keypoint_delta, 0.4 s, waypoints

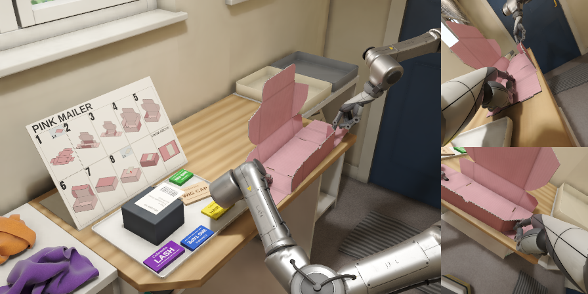R 447 733 1283, 10 95 -29, -81 25 54, 0, tips 27 86 102, 30 116 132, 6 43 71, -11 41 63. L 111 807 1028, 17 92 35, -40 39 -83, 0, tips 27 -86 102, 31 -119 131, 5 -43 69, -10 -40 63. Base. Camera 1591, 0 52 85, 100 0 0

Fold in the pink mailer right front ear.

R454483492538483485539490483t500499500i501503499m501500498r500500500 L502510503494504491495505492t500500501i498524506m500500500r500500500 B500500500
